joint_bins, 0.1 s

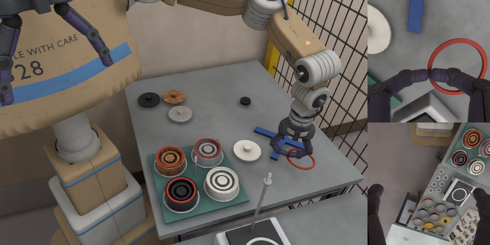R joints 150 -5 -99 83 -84 61 86, 282 -35 511, 0 0 -100, 0 100 0, 126, tips 0 -74 146, 0 74 147. L joints 80 46 -108 60 -64 6 -41, 425 468 82, 0 0 -100, 84 54 0, 0, tips 0 10 130, 0 -7 130. Torso joints 608. Base. Camera 660 -111 740, -57 45 -69, 63 78 -1

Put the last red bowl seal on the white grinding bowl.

128 128 128 128 128 128 128 255 128 128 128 128 128 128 126 129 134 136 125 123 146 0 128 128 128 128 128 128 128 128 128 128
